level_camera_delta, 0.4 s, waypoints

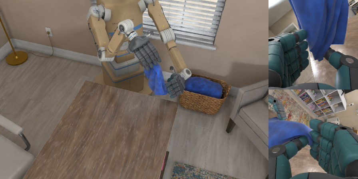R 106 996 1136, 58 53 -62, 1 -77 -64, 0, tips 0 -25 177, 43 2 183, 14 2 183, -14 2 183, -43 1 183. L 218 1233 1133, -57 -21 -79, -71 62 34, 26, tips 0 27 180, 43 -24 183, 14 -24 183, -14 -24 183, -43 -24 183. Camera 2145, 0 73 68, 100 0 0

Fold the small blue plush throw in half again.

R491502506500500500499t500517494i500491496m500491496r500491496l500492496 L500500500500500500501t500500500i500500500m500500500r500500500l500500500
